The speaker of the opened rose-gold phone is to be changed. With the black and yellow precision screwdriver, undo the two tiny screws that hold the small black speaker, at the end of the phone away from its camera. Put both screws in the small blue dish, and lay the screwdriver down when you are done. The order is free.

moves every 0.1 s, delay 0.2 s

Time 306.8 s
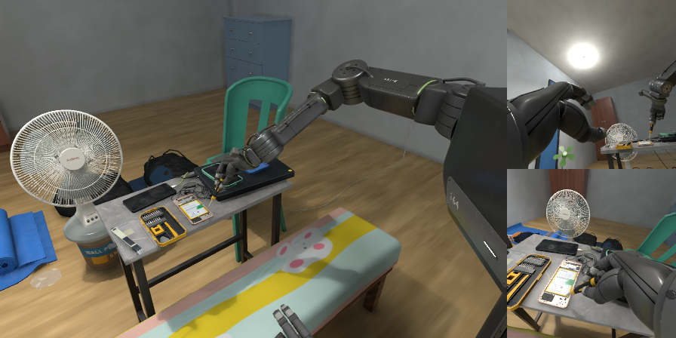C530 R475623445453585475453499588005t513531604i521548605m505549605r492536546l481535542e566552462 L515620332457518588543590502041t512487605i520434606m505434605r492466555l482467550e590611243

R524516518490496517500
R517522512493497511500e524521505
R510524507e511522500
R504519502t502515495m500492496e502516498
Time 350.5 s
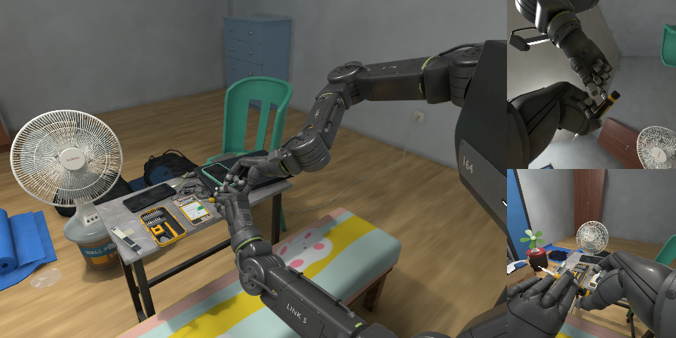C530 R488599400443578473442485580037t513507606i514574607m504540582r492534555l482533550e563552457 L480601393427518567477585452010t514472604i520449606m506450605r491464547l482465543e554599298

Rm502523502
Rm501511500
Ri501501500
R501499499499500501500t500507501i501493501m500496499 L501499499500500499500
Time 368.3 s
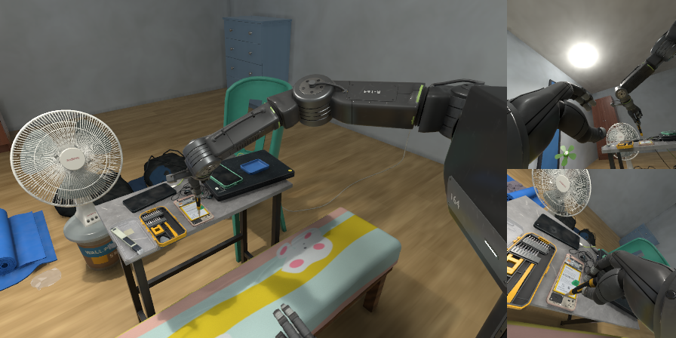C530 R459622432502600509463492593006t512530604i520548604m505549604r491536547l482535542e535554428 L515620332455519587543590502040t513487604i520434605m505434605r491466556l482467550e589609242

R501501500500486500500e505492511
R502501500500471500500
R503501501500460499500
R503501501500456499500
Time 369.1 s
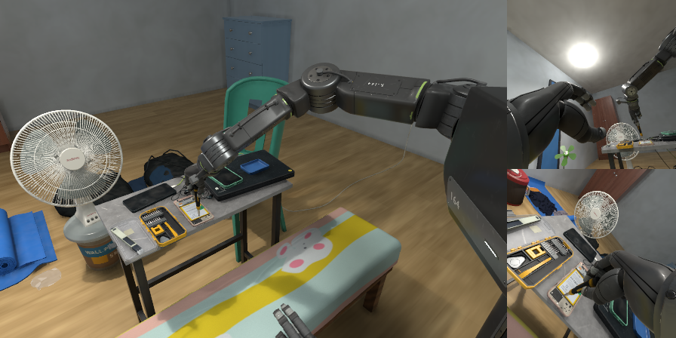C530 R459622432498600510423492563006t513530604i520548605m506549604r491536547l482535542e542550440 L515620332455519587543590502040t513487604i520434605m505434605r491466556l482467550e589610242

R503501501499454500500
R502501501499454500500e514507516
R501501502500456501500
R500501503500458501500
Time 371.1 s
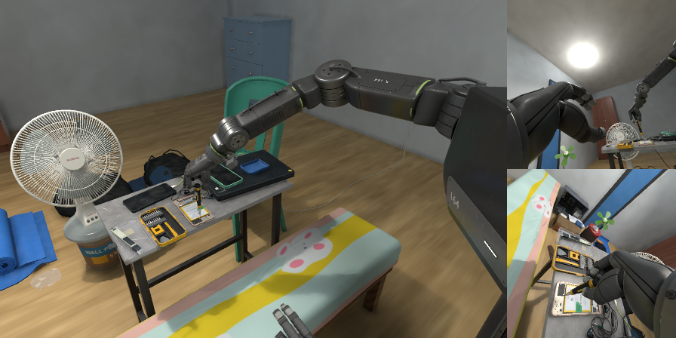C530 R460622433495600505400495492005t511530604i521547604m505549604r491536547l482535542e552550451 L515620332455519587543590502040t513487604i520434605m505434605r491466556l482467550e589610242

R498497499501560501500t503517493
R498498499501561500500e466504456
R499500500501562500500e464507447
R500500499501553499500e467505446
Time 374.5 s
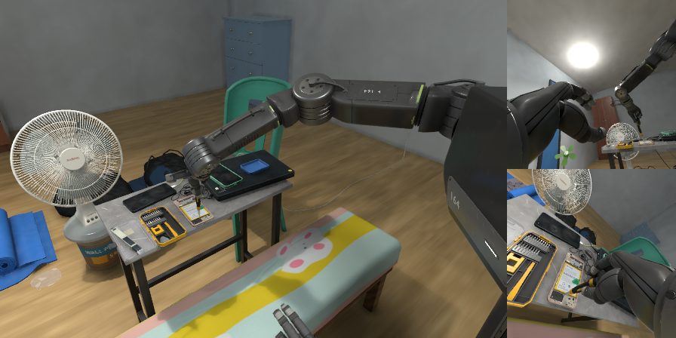C530 R459622432503600508464494593006t513530604i520548604m505549604r491536547l482535542e535553427 L515620332455519587543590502040t513487604i520434605m505434605r491466556l482467550e589609242

hold
R502501500500485500500
R502501500500471500500
R502501501500460500500e520488536
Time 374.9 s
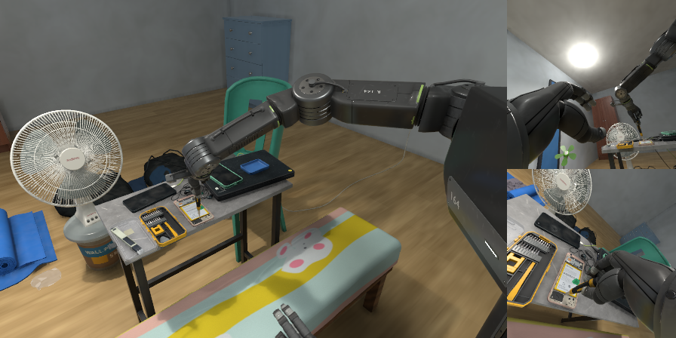C530 R459622432503600508464494593006t513530604i520548604m505549604r491536547l482535542e535553427 L515620332455519587543590502040t513487604i520434605m505434605r491466556l482467550e589609242

R503501502499456500500
R503501502499454500500
R502501501499454500500e523494530
R502501501500454500500
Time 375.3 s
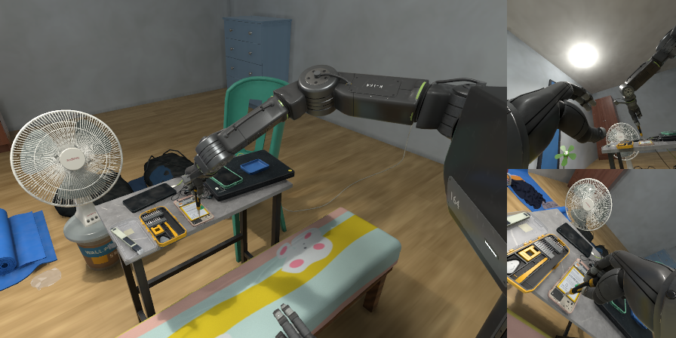C530 R459622432500600509432494573006t513530604i520548604m505549604r491536547l482535542e540550437 L515620332455519587543590502040t513487604i520434605m505434605r491466556l482467550e589609242

R502501501500454500500
R502501502499454500500
R502501502499455500500e515507515
R501501503499456501500
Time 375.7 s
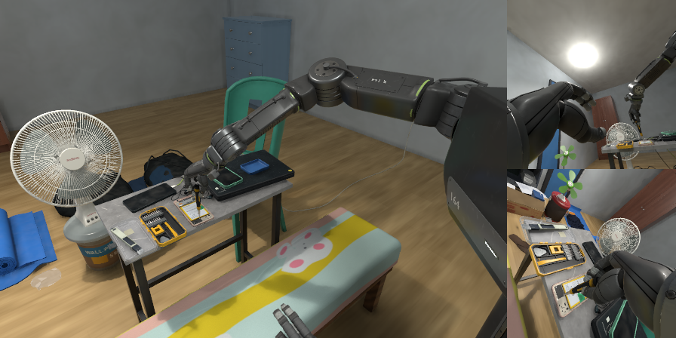C530 R459622432497600508404495529006t513530604i520548604m505549604r491536547l482535542e547548446 L515620332455519587543590502040t513487604i520434605m505434605r491466556l482467550e589610242

R499501503499456501500t500517493m500493497
R498501503499456502500
R498500503499455501500
R499500502499454502500
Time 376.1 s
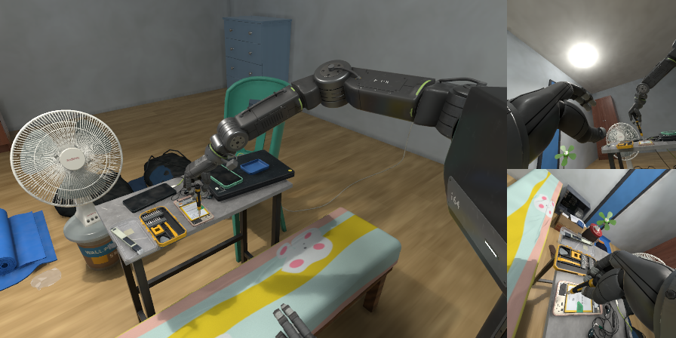C530 R459623432495600505402496478006t513530604i520548604m505549604r491536547l482535542e551552451 L515620332455519587543590502040t513487604i520434605m505434605r491466556l482467550e588610242

R500499500498456502500
R501499499498467502500
hold
hold
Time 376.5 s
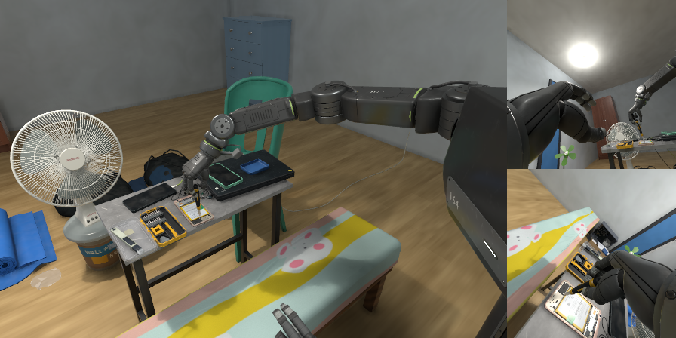C530 R458623433493600501426496433006t511530604i520548604m505549604r491536547l482535542e549563447 L515620332455519587543590502040t513487604i520434605m505434605r491466556l482467550e589610242

hold
hold
Rt503516494m500491496
hold
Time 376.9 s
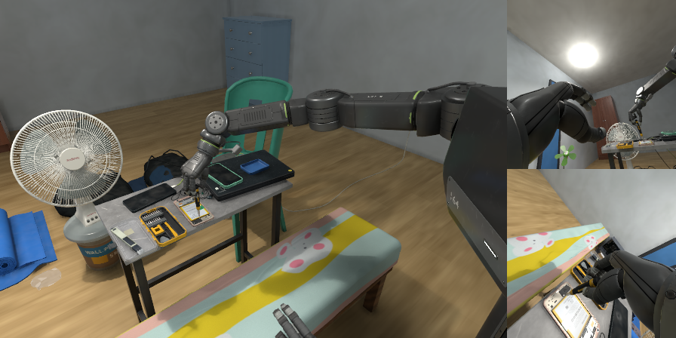C530 R459623433492600499437494422006t511531604i520548604m505550604r491536547l482535542e546565443 L515620332455519587543590502040t513487604i520434605m505434605r491466556l482467550e589610242

hold
R501496500
R501493500500502500500
R501493500501517499500
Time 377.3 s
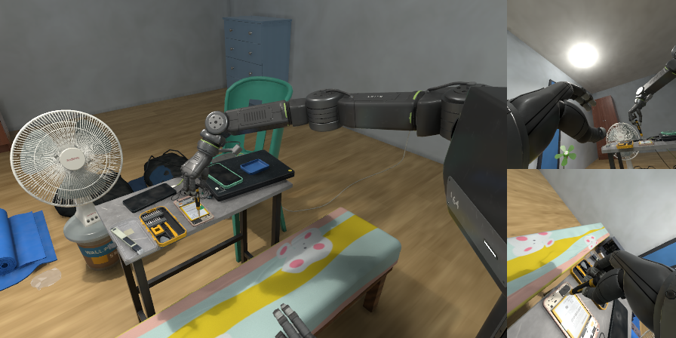C530 R458623433492600499437494422006t512530604i520548604m506550604r491536547l482535542e546565443 L515620332455519587543590502040t513487604i520434605m505434605r491466556l482467550e589610242

R502495499501536499500e520478527
R503497498500546500500e518469526
R503498497499548501500
R503499496499546501500
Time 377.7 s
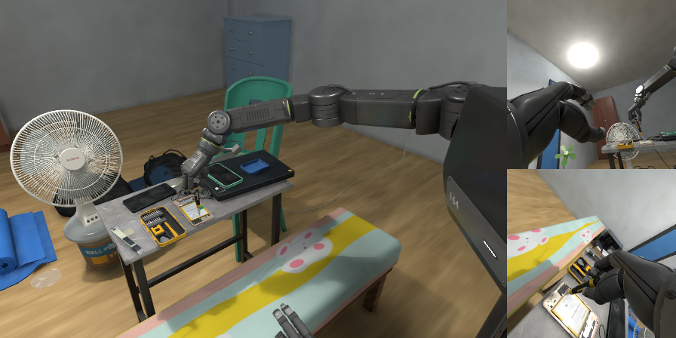C530 R458622433493600501430496429006t512530604i520548604m506550604r491536547l482535542e549562447 L515620332455519587543590502040t513487604i520434605m505434605r491466556l482467550e589610242

R502499496499545501500e494469495
R502498497499545501500e491479491
R500498498499549501500t504517494i498491497
R499497499500554501500
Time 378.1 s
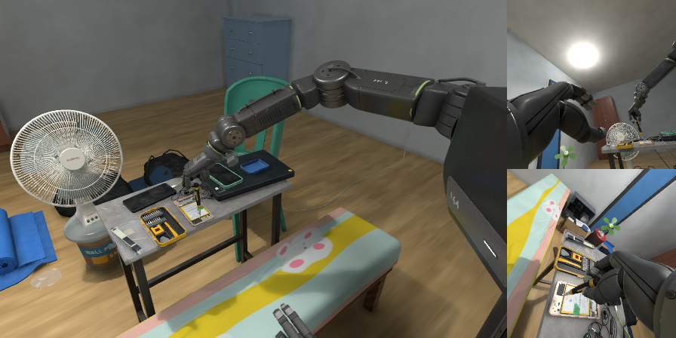C530 R459622433495600505402496482006t512530604i520548604m506550604r491536547l482535542e551549450 L515620332455519587543590502040t513487604i520434605m505434605r491466556l482467550e589610242

R498497499501559501500e474502471
R498498499501561500500
R499498499502561500500e467508455
R500500498501561499500
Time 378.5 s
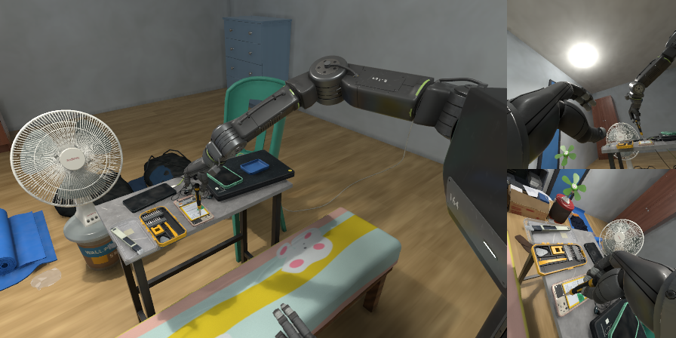C530 R459621432499600506408497540006t513530604i520549605m506549604r491536547l482535542e546547445 L515620332455519587543590502040t513487604i520434605m505434605r491466556l482467550e589610242

R501500497501549499500
R502500497501530499500
R502500498501514499500
hold
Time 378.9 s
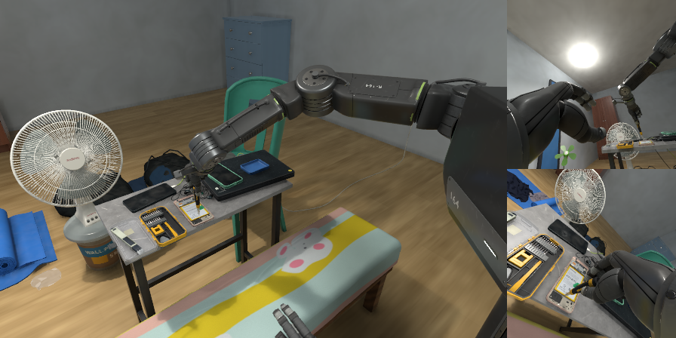C530 R458621432503600506453496588006t513530604i520549605m506549604r491536547l482535542e536551431 L515620332455519587543590502040t513487604i520434605m505434605r491466556l482467550e589609242

Rt501517493m499492496
hold
hold
hold
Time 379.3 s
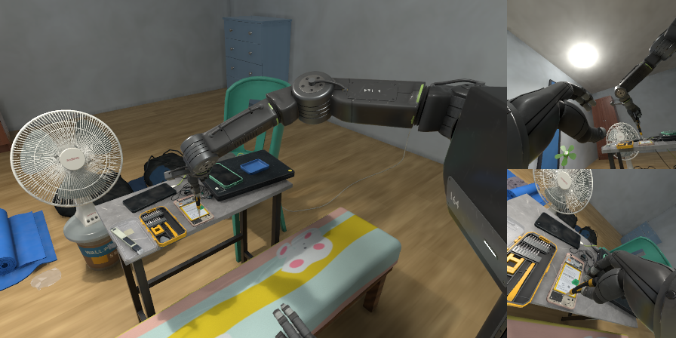C530 R458621432504600506464496593006t513530604i520549605m506549604r491536547l482535542e535552427 L515620332455519587543590502040t513487604i520434605m505434605r491466556l482467550e589609242

hold
hold
R500499501
R499499501
hold
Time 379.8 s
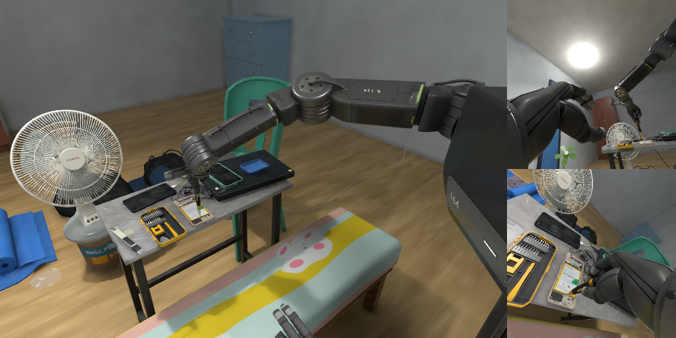C530 R458621432505600506464496593006t513530604i519549605m505549604r491536547l482535542e535552427 L515620332455519587543590502040t513487604i520434605m505434605r491466556l482467550e589609242

hold
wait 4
R501500501
R501502501
hold
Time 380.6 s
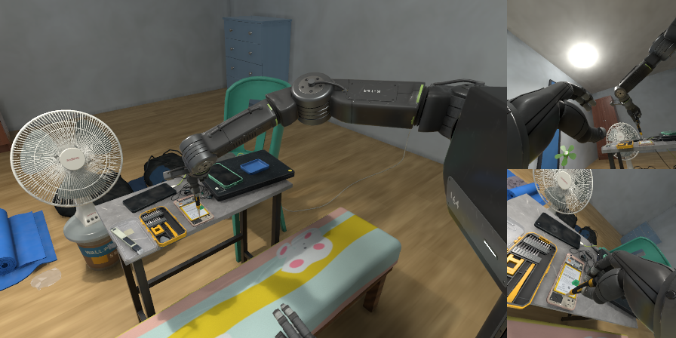C530 R458621432505600506464496593006t513530604i519549605m505549604r491536547l482535542e534553426 L515620332455519587543590502040t513487604i520434605m505434605r491466556l482467550e589609242

R500502500
R501502500
R501503500
hold
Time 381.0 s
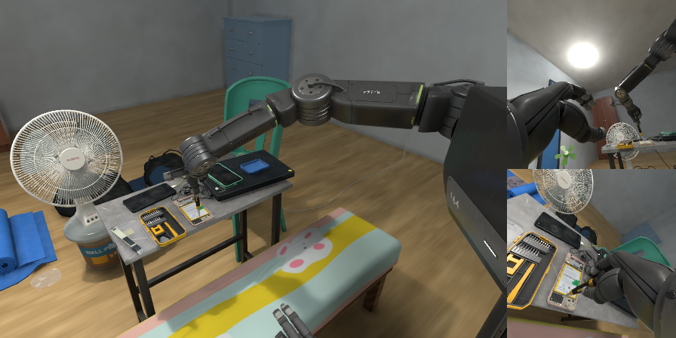C530 R458622432505600506464496593006t513530604i519549605m505549604r491536547l482535542e534553426 L515620332455519587543590502040t513487604i520434605m505434605r491466556l482467550e589609242

hold
hold
hold
hold
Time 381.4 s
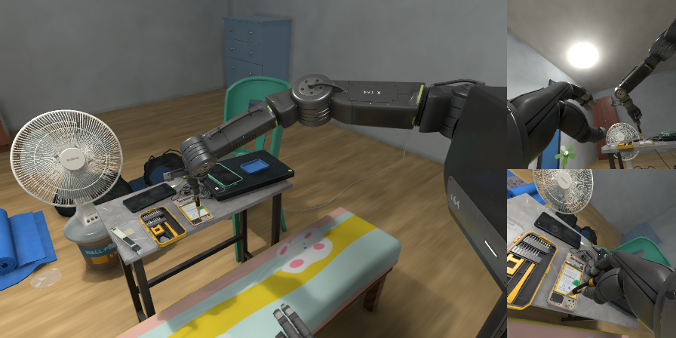C530 R458622432504600507464496593006t513530604i519549605m505549604r491536547l482535542e534553426 L515620332455519587543590502040t513487604i520434605m505434605r491466556l482467550e589609242

hold
R501501499500485500500
R501501499500471500500e512489526
R502501499499460500500
R503501499499456500500
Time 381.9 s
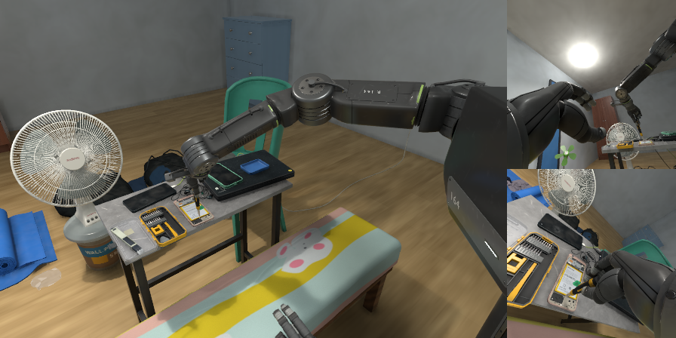C530 R458622432504600507460495592006t513530604i519549605m505549604r491536547l482535542e535553427 L515620332455519587543590502040t513487604i520434605m505434605r491466556l482467550e588609242

R504501499499455500500e522491534
R503501499500454500500t500516494e522492530
R503501499500454500500
R503501500500454500500
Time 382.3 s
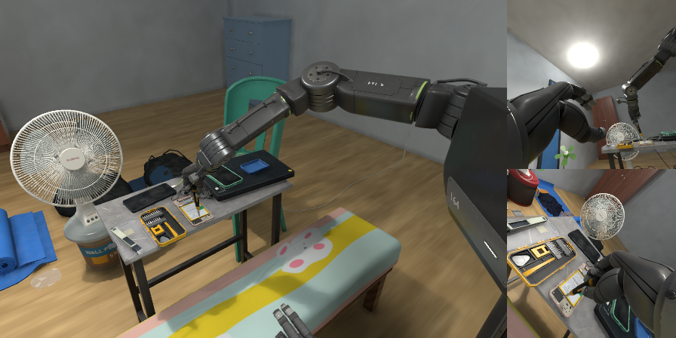C530 R458622432500600508419496558006t513530604i519549605m505549604r491536547l482535542e541549438 L515620332455519587543590502040t513487604i520434605m505434605r491466556l482467550e589610242

R503501500499454499500
R503501500499454500500
R503501500499455500500
R502501501499455501500
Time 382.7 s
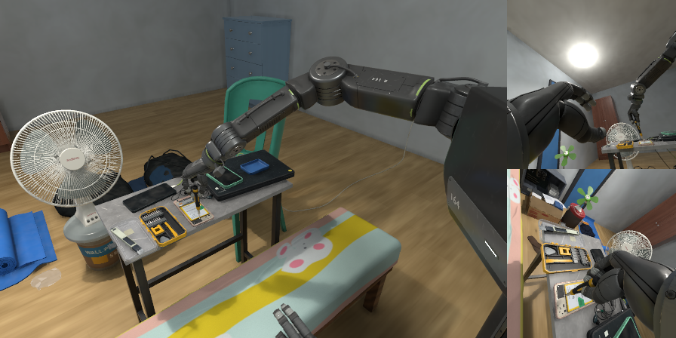C530 R458622432498600508400497510006t513530604i519549605m505549604r491536547l482535542e547548446 L515620332455519587543590502040t513487604i520434605m505434605r491466556l482467550e588610242

R501501502499455501500
R501501502499455501500
R502501502499454501500
R503501500498456501500
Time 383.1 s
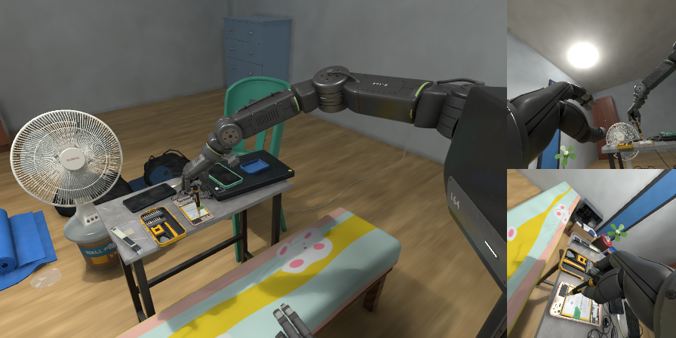C530 R459622432495600506409498460006t513530604i519549605m505549604r491536547l482535542e551554450 L515620332455519587543590502040t513487604i520434605m505434605r491466556l482467550e588610242

R503500499498468502500
hold
hold
R501499500500498500500
